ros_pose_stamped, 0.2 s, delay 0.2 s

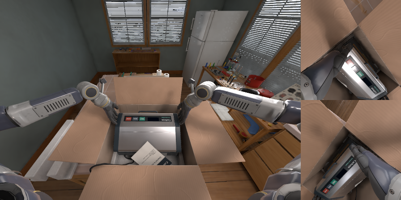R 514 -107 1232, 11 85 -51, 18 -52 -84, 33, tips 56 104 74, 27 147 92, 5 157 98, -18 148 93, -40 122 84. L 515 141 1232, 11 -85 -51, -18 -52 83, 33, tips 55 -104 74, 27 -148 91, 6 -158 97, -17 -149 92, -40 -118 90. Base. Head 0 41. Camera 122 1 1674, 75 0 -66, 0 -100 0
right_pose: {position: {x: 0.5141, y: -0.1074, z: 1.2321}, orientation: {x: -0.867, y: -0.052, z: -0.092, w: 0.487}}
right_gripper: {position: 0.0331}
right_thumb: {thumb_x: 0.0557, thumb_y: 0.1037, thumb_z: 0.0742}
right_index: {index_x: 0.0275, index_y: 0.1468, index_z: 0.0922}
right_middle: {middle_x: 0.0051, middle_y: 0.1567, middle_z: 0.0978}
right_ring: {ring_x: -0.0180, ring_y: 0.1482, ring_z: 0.0932}
right_little: {little_x: -0.0403, little_y: 0.1222, little_z: 0.0843}
left_pose: {position: {x: 0.5149, y: 0.1409, z: 1.2319}, orientation: {x: 0.867, y: -0.050, z: 0.094, w: 0.486}}
left_gripper: {position: 0.0334}
left_thumb: {thumb_x: 0.0550, thumb_y: -0.1043, thumb_z: 0.0740}
left_index: {index_x: 0.0274, index_y: -0.1478, index_z: 0.0914}
left_middle: {middle_x: 0.0057, middle_y: -0.1577, middle_z: 0.0966}
left_ring: {ring_x: -0.0174, ring_y: -0.1494, ring_z: 0.0917}
left_little: {little_x: -0.0399, little_y: -0.1178, little_z: 0.0901}
base: {forward: 0.0000, left: 0.0000, turn_left: 0.000}
head: {pan: 0.001, tilt: 0.722}

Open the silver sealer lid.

right_pose: {position: {x: 0.4517, y: -0.0944, z: 1.2726}, orientation: {x: -0.855, y: -0.043, z: -0.069, w: 0.512}}
right_gripper: {position: 0.0171}
right_thumb: {thumb_x: 0.0563, thumb_y: 0.1037, thumb_z: 0.0738}
right_index: {index_x: 0.0255, index_y: 0.1348, index_z: 0.1052}
right_middle: {middle_x: 0.0023, middle_y: 0.1463, middle_z: 0.1087}
right_ring: {ring_x: -0.0170, ring_y: 0.1372, ring_z: 0.1052}
right_little: {little_x: -0.0402, little_y: 0.1231, little_z: 0.0847}
left_pose: {position: {x: 0.4522, y: 0.1257, z: 1.2729}, orientation: {x: 0.853, y: -0.041, z: 0.072, w: 0.516}}
left_gripper: {position: 0.0175}
left_thumb: {thumb_x: 0.0551, thumb_y: -0.1043, thumb_z: 0.0739}
left_index: {index_x: 0.0265, index_y: -0.1332, index_z: 0.1059}
left_middle: {middle_x: 0.0030, middle_y: -0.1439, middle_z: 0.1104}
left_ring: {ring_x: -0.0177, ring_y: -0.1366, ring_z: 0.1054}
left_little: {little_x: -0.0399, little_y: -0.1218, little_z: 0.0861}
base: {forward: 0.0001, left: 0.0000, turn_left: 0.000}
head: {pan: 0.001, tilt: 0.720}
